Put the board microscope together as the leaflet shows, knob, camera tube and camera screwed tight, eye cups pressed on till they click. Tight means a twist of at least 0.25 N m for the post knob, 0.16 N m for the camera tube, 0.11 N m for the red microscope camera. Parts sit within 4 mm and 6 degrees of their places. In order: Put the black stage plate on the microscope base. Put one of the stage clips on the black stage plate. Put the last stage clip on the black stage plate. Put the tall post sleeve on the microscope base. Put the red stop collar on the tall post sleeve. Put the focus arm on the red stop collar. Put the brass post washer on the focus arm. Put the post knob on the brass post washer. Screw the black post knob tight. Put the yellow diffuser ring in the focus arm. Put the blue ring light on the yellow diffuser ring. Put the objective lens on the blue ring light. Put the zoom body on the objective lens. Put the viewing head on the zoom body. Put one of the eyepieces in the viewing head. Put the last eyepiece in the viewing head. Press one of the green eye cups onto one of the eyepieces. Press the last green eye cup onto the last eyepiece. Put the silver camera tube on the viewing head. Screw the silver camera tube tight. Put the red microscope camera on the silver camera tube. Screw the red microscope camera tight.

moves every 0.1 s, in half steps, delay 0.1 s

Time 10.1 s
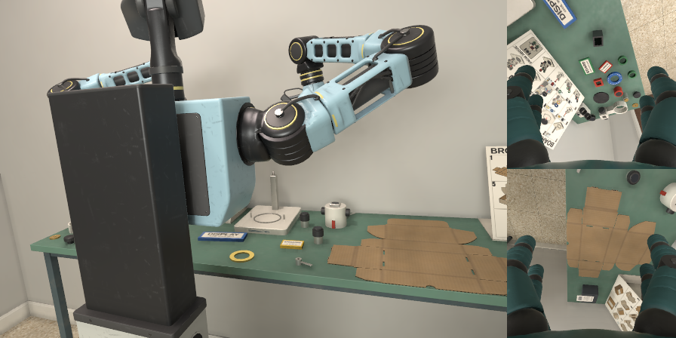C512 R544530491517598496519500598112t519434631i519566631m481566631r481434631e575489430 L432530534488599513428500431112t519566631i519434631m481434631r481566631e366496512

B545486518
B539488516
B532489513
B523492510
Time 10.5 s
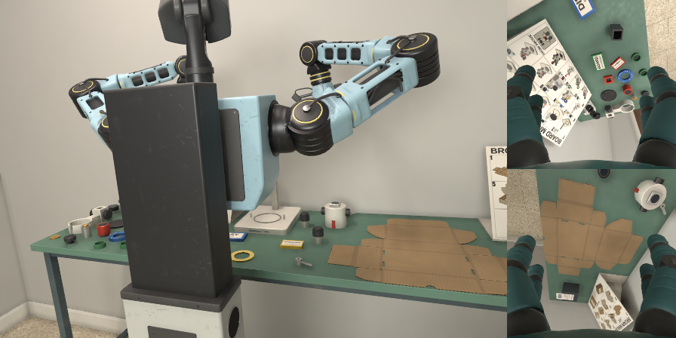C512 R553530513517598497514500599112t519434631i519566631m481566631r481434631e587489452 L439530549487598512432500427112t519566631i519434631m481434631r481566631e374496523

B514495506
B506498502
hold
hold
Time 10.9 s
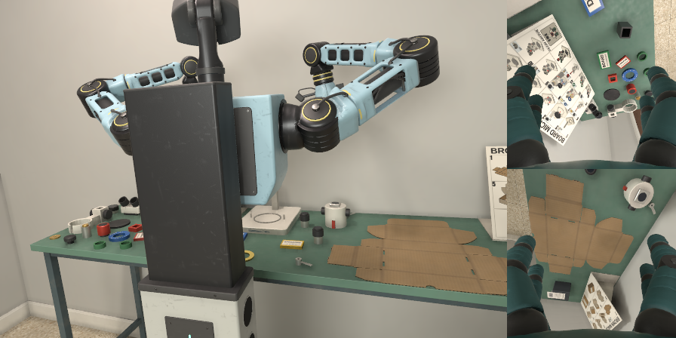C512 R556530521517598498512500599112t519434631i519566631m481566631r481434631e591489461 L441530555487599512433500425112t519566631i519434631m481434631r481566631e377496527

hold
hold
hold
hold
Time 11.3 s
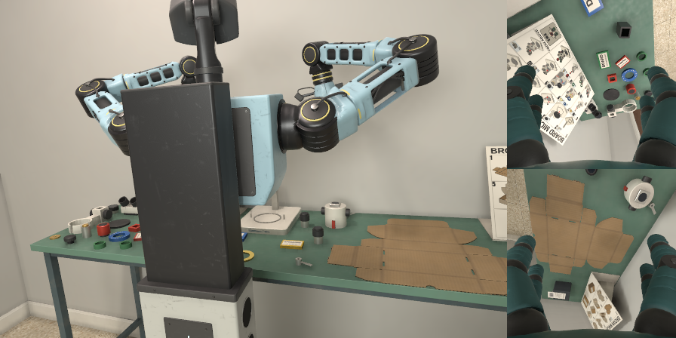C512 R555530520518598498512500599112t519434631i519566631m481566631r481434631e591489461 L441530554487599512433500425112t519566631i519434631m481434631r481566631e377496527

hold
hold
hold
hold
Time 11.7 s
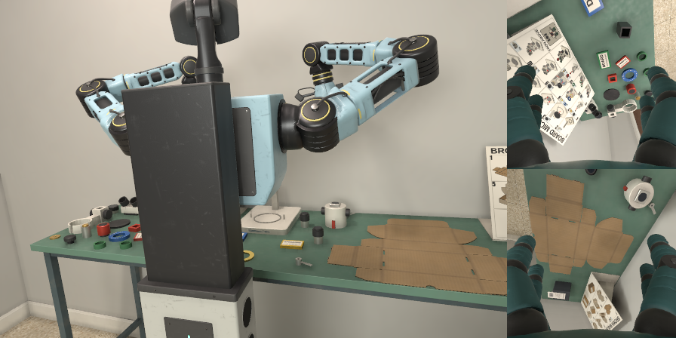C512 R556530520517598498512500599112t519434631i519566631m481566631r481434631e591489461 L441530554487599512433500425112t519566631i519434631m481434631r481566631e377496527

E498500
E482500
E455501
E432501
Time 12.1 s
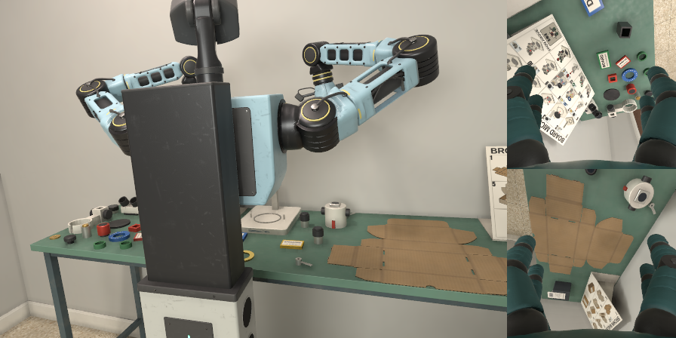C512 R556530520517598498512500599112t519434631i519566631m481566631r481434631e591489461 L441530554487599512433500425112t519566631i519434631m481434631r481566631e377496527

E427502
E446501
hold
hold
